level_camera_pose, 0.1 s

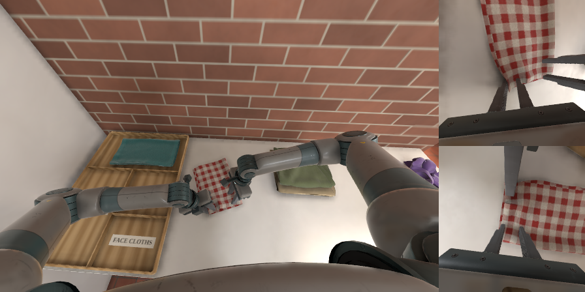R 62 745 290, -16 99 -5, -30 0 95, 39. L -45 755 237, 35 93 10, 89 -37 28, 24. Base. Head -7 51. Camera 1577, 0 78 63, 100 0 0
R516686323484599495470500595039 L489689309535593510589463528024 B500500500 E500500

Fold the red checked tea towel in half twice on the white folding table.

R518681322488599496470500595039 L486687308533594510590466528034
